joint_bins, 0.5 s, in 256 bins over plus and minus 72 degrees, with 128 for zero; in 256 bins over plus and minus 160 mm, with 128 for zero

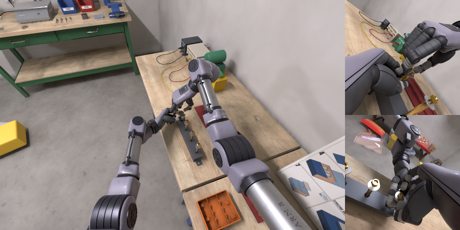R joints 64 2 46 40 -105 -76, 665 -184 898, 0 0 -100, 4 100 0, 13, tips 15 27 109, 23 66 110, 5 44 74, -11 40 66, -27 37 60. L joints 51 -19 34 71 -51 -4, 656 -192 870, -25 -96 -15, -97 25 0, 0, tips 15 -44 123, 21 -53 124, 5 -53 124, -12 -43 55, -28 -40 51. Torso joints 350. Base. Head -16 52. Camera 232 -22 1457, 60 -17 -78, -27 -96 0

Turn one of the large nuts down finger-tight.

128 128 128 128 128 128 13 128 132 128 128 122 128 128 128 128 128 128 128 128 128 128 128 128 128 128 128 128 0 128 128 128 128 128 128 128 128 128 128 128 128 128 128 128 128 128 128 128 128 128
